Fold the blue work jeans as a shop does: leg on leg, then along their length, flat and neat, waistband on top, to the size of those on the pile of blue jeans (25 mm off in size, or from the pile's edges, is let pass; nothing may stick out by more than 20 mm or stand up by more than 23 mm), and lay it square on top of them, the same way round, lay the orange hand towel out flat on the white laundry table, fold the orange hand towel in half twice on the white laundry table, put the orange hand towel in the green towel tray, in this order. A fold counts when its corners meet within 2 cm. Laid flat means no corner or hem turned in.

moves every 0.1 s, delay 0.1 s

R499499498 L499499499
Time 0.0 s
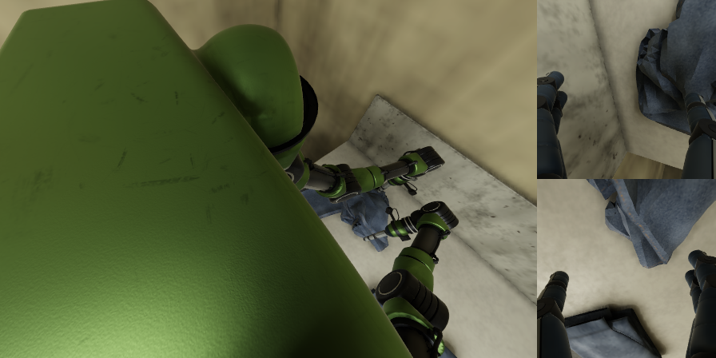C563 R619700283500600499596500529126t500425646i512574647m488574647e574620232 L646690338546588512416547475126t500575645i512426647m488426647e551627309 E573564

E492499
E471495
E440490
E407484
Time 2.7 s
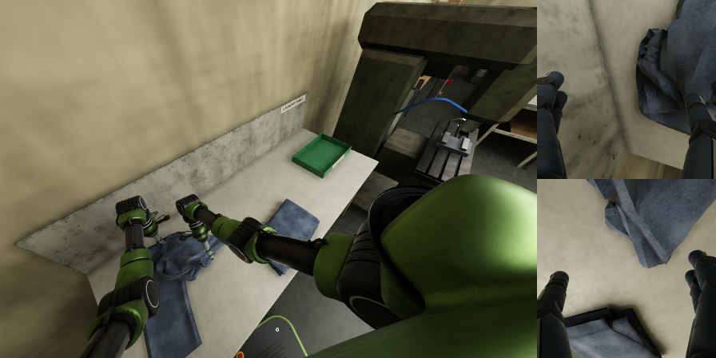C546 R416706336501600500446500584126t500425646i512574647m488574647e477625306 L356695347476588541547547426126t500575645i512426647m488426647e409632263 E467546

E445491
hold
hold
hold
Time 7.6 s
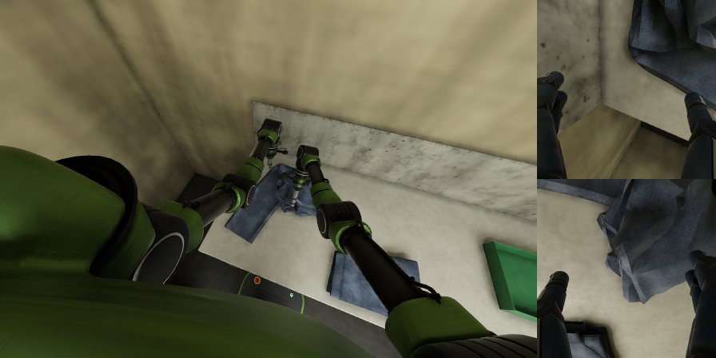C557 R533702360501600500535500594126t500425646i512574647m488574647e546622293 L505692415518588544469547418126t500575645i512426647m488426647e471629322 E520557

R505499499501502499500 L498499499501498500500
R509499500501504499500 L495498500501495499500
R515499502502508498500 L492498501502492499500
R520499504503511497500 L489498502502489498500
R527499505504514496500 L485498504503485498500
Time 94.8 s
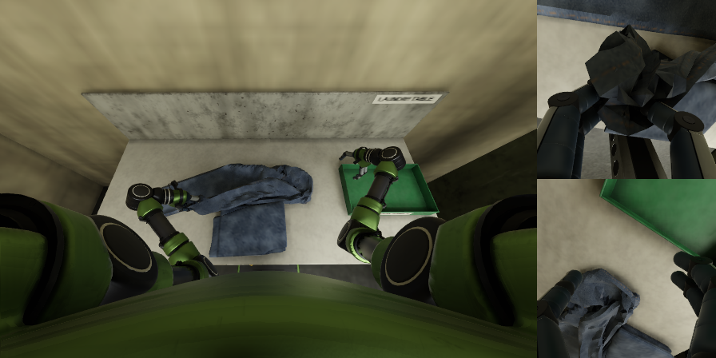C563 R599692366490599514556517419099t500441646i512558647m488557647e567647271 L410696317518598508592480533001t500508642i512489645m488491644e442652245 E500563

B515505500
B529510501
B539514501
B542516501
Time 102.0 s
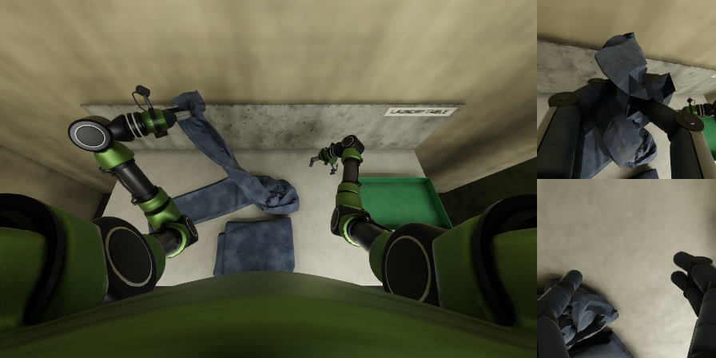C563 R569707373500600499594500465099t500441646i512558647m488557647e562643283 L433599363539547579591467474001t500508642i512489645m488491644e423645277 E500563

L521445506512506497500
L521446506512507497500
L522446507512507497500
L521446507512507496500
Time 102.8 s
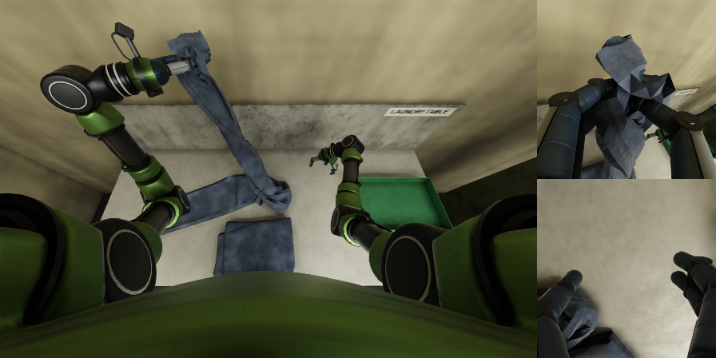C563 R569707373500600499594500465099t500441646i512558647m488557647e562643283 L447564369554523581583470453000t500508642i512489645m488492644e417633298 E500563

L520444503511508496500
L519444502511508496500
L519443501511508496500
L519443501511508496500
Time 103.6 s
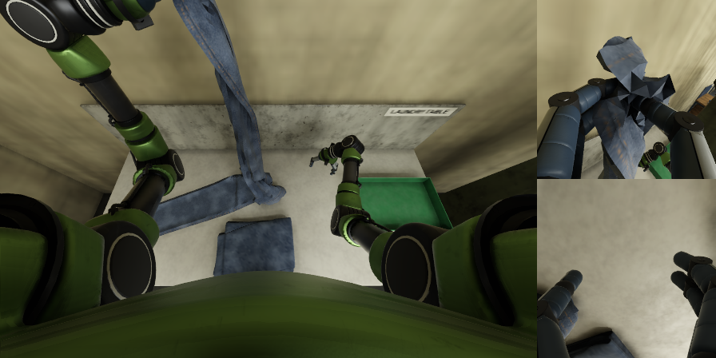C563 R569707373500600499594500465099t500441646i512558647m488557647e562643283 L461527371569500573571477433000t500508642i512489645m488492644e417613319 E500563

L517443495511510495500
L517443493511510495500
L517442491511510495500
L517442488511510495500
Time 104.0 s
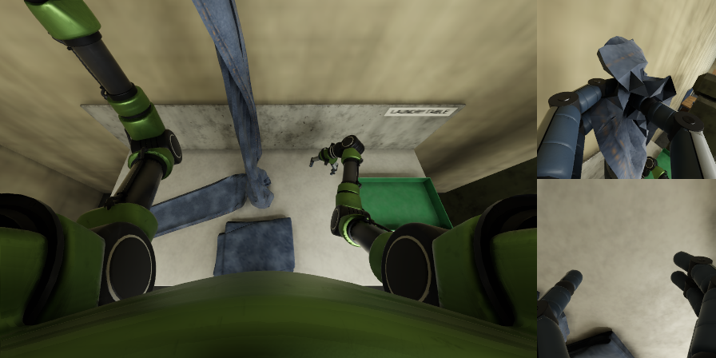C563 R569707373500600499594500465099t500441646i512558647m488557647e562643283 L467508370576488564562482423000t500508642i512490645m488492644e418600327 E500563

L517442485510511495500t500483491
L516444481510511495500
L516446477510512495500
L515448474510512495500
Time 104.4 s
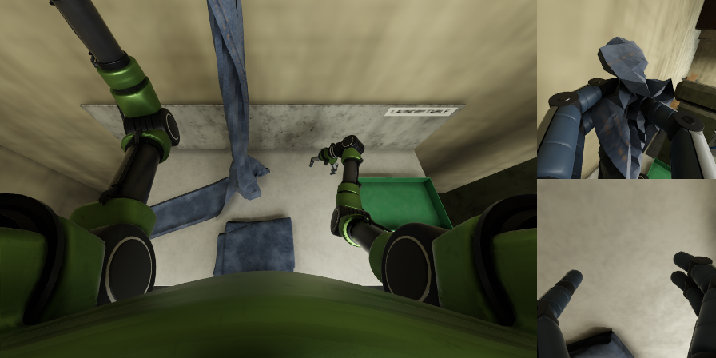C563 R569707373500600499594500465099t500441646i512558647m488557647e562643283 L472490366582478552551489415000t500508642i512490645m488492644e421587333 E500563

L515451472510512495500
L513456472509510496500
L511463473507509497500
L509472477505507497500
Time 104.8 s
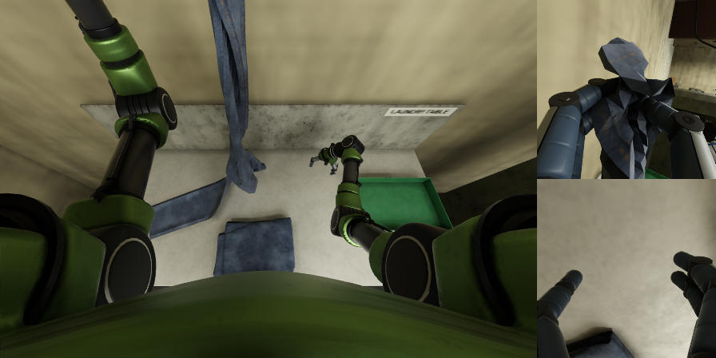C563 R569707373500600499594500465099t500441646i512558647m488557647e562643283 L477474358587469538539496408000t500508642i512490645m488492644e424575337 E500563

L506479482504505498500
L504487488
hold
hold
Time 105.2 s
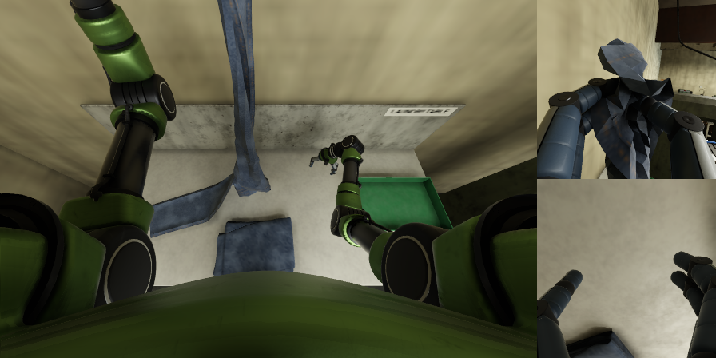C563 R569707373500600499594500465099t500441646i512558647m488557647e562643283 L480466352589466531533500406000t500508642i512490645m488492644e425569338 E500563

hold
hold
L500499497500501499500
hold
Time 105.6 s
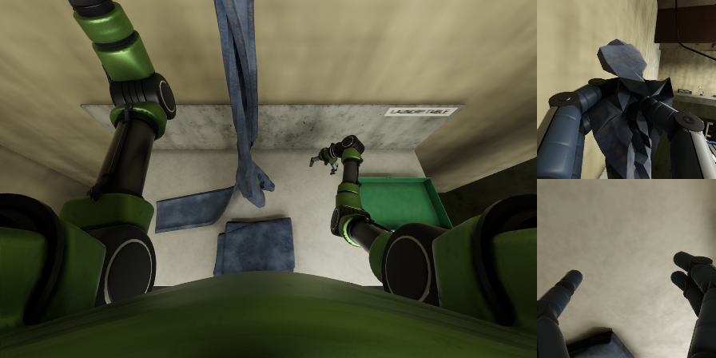C563 R569707373500600499594500465099t500441646i512558647m488557647e562643283 L480466352589465531533500406000t500508642i512490645m488492644e426569338 E500563

hold
hold
hold
hold
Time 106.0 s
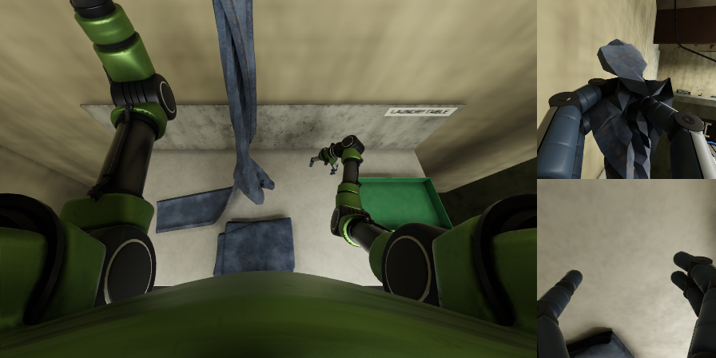C563 R569707373500600499594500465099t500441646i512558647m488557647e562643283 L480466352589465530532500405000t500508642i512490645m488492644e426570338 E500563

hold
hold
hold
hold
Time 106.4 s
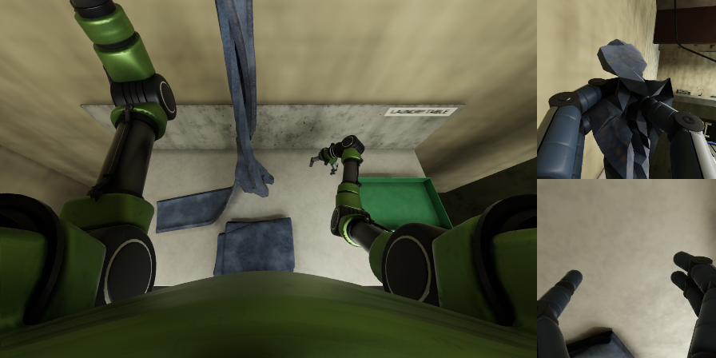C563 R569707373500600499594500465099t500441646i512558647m488557647e562643283 L480466352589465530532500405000t500508642i512490645m488492644e426570338 E500563

hold
hold
hold
hold
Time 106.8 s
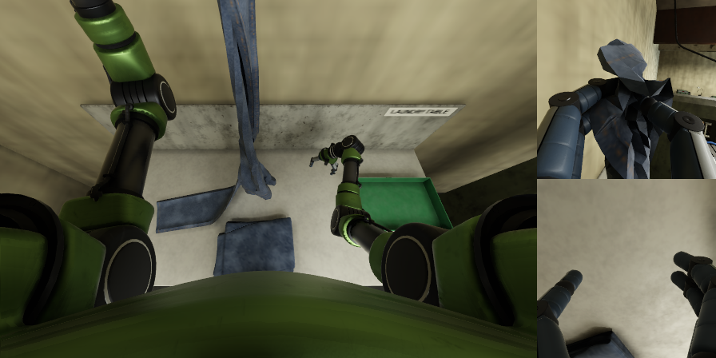C563 R569707373500600499594500465099t500441646i512558647m488557647e562643283 L480466352589465530532500405000t500508642i512490645m488492644e426570338 E500563

hold
hold
hold
hold
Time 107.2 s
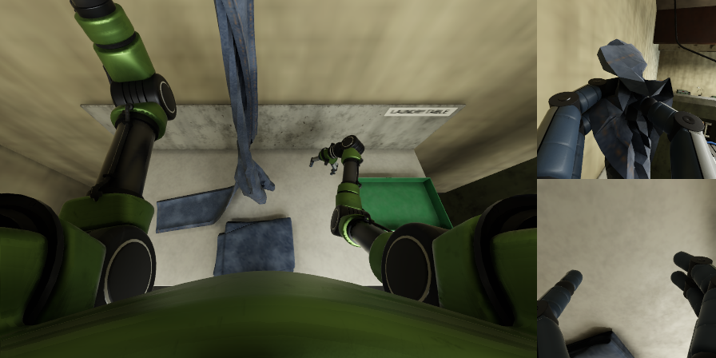C563 R569707373500600499594500465099t500441646i512558647m488557647e562643283 L480466352589465530532500405000t500508642i512490645m488492644e426570338 E500563

hold
hold
hold
hold
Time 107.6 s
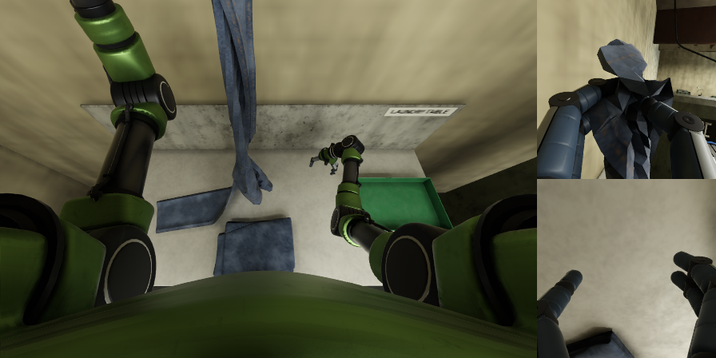C563 R569707373500600499594500465099t500441646i512558647m488557647e562643283 L480466352589465530532500405000t500508642i512490645m488492644e426570338 E500563

hold
hold
hold
hold
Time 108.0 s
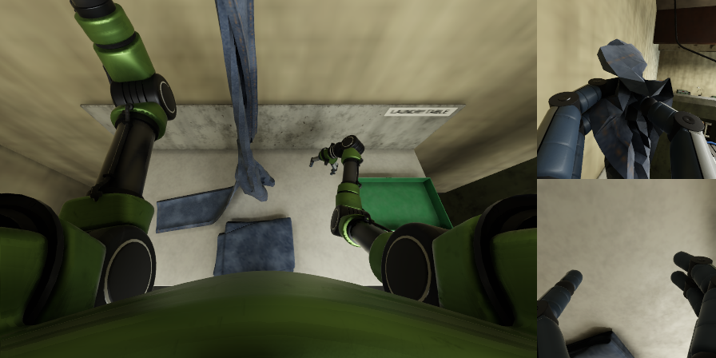C563 R569707373500600499594500465099t500441646i512558647m488557647e562643283 L480466352589465530532500405000t500508642i512490645m488492644e426570338 E500563

hold
hold
hold
hold
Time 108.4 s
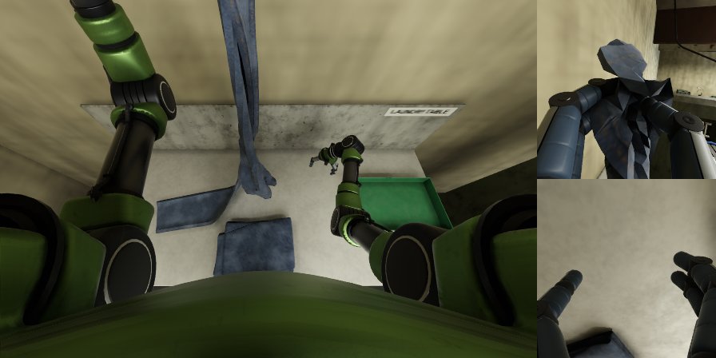C563 R569707373500600499594500465099t500441646i512558647m488557647e562643283 L480466352589465530532500405000t500508642i512490645m488492644e426570338 E500563

hold
hold
hold
R498499497501500502500t500495500i500504500m500505500
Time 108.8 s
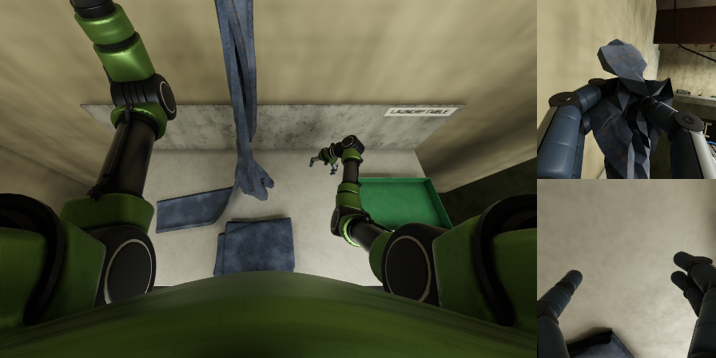C563 R569707373500600499594500465099t500441646i512558647m488557647e562643283 L480466352589465530532500405000t500508642i512490645m488492644e426570338 E500563

R495499495502500504500t500487500i500512500m500513500
R492500491504499507500t500485500i500515500m500515500
R488500489506499510500m500512500
R484500486507499514500t500495500m500505500
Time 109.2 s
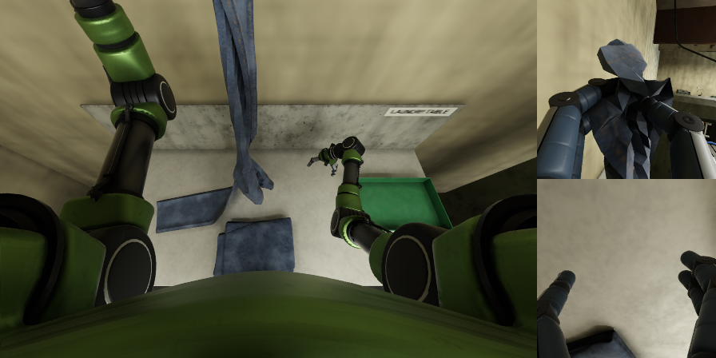C563 R568707372496600501594504465122t500430646i512569647m488569647e562644281 L480466352589465530532500405000t500508642i512490645m488492644e426570338 E500563

R480499485509499516500
R479500483509498518500
R479500482510498519500
R479500482510498519500
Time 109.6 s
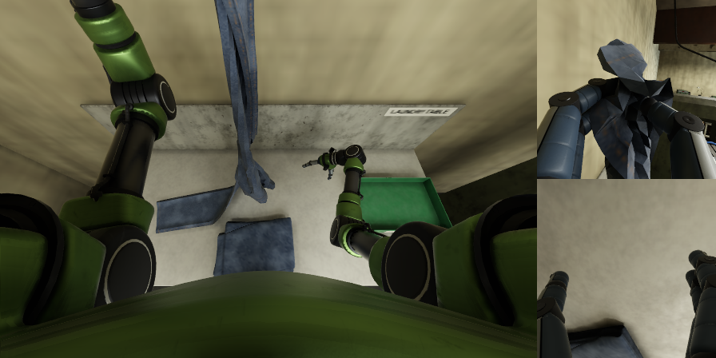C563 R561707368480597510592522467126t500425646i512574647m488574647e561647274 L480466352589465530532500405000t500508642i512490645m488492644e426570339 E500563

R479500482510498519500
R478500483510498519500
R478501483510498519500
R478501482510499519500
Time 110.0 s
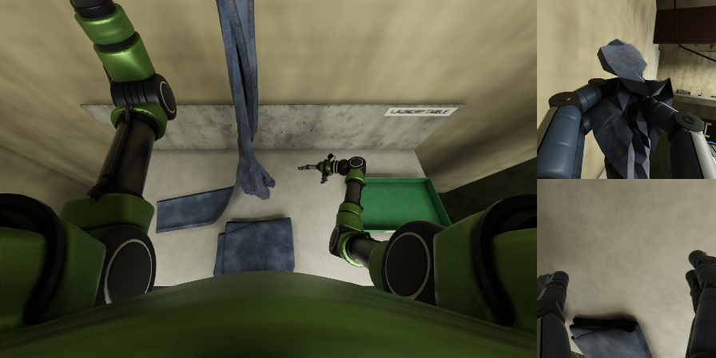C563 R554707363460589520586544473126t500425646i512574647m488574647e560649267 L480466352589465530532500405000t500508642i512490645m488492644e426570339 E500563

R477501482510499519500
R477501482510498519500
R478501483510498519500
R480501485509498517500
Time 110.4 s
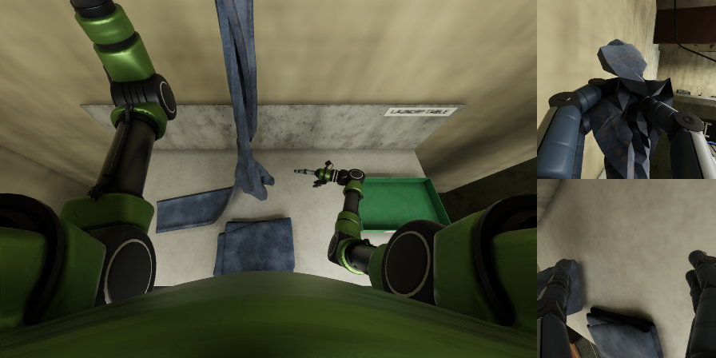C563 R546707358442576529574564481126t500425646i512574647m488574647e558650262 L480466352589465530532500405000t500508642i512490645m488492644e426570339 E500563

R483500487508499515500
R487499489506499511500
R491499491505500509500
R494499494
